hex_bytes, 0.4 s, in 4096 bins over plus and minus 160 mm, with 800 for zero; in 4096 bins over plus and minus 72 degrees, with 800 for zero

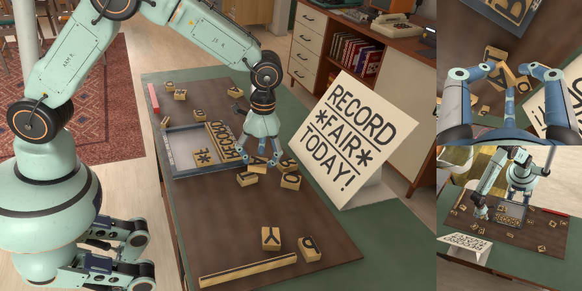R 114 551 688, 2 100 -1, 97 -2 26, 49, tips 0 -35 146, 23 13 144, -30 19 147. Base. Camera 1435, 0 60 80, 100 0 0

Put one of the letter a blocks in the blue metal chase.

C904BE7F6800805654C35800800800800800800800800800800800800
